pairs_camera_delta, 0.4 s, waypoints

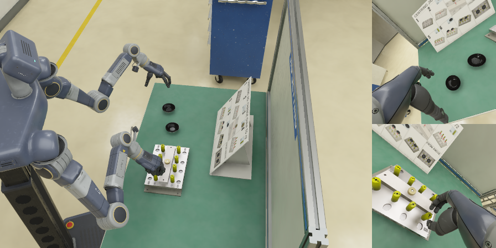R -140 210 1610, 2 69 72, 99 9 -11, 25, tips 15 27 125, 24 67 125, 7 66 125, -10 42 58, -22 40 52. L -150 -206 1921, 2 69 72, -100 -1 4, 96, tips 15 12 123, 23 -106 124, 6 -106 125, -10 -40 66, -21 -39 60. Base. Camera 1394, -2 -69 -72

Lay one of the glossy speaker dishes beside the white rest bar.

R: position x=+6 y=+10 z=-39 rotation rx=-0.1 ry=-2.6 rz=-2.6 grip=+3 thumb thumb_x=+0 thumb_y=-2 thumb_z=+0 index index_x=+0 index_y=+1 index_z=+0 middle middle_x=+0 middle_y=+2 middle_z=+0 ring ring_x=+0 ring_y=-1 ring_z=+5 little little_x=+1 little_y=-1 little_z=+5 | L: position x=+0 y=+0 z=+0 thumb thumb_x=+0 thumb_y=+0 thumb_z=+0 index index_x=-1 index_y=+0 index_z=+0 middle middle_x=+0 middle_y=+0 middle_z=+0 ring ring_x=+0 ring_y=+0 ring_z=+0 little little_x=+0 little_y=+0 little_z=+1 | base forward=+0 left=+0 turn_left=+0.0
